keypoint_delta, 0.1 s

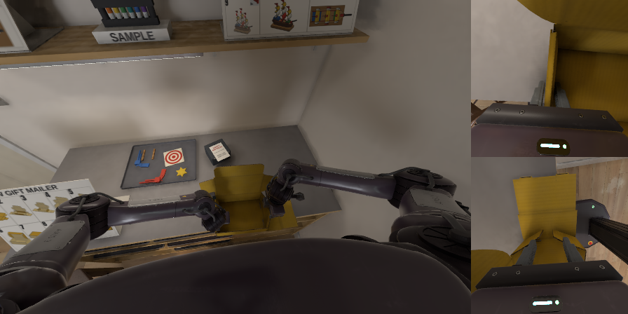R 155 706 217, 0 100 0, 11 0 -99, 54. L -86 761 191, -6 97 25, 99 4 10, 20. Base. Head -9 54. Camera 1587, 0 82 58, 100 0 0

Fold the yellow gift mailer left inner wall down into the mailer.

R500502500500500504501500495 L504493500494501499486497498 B500500500
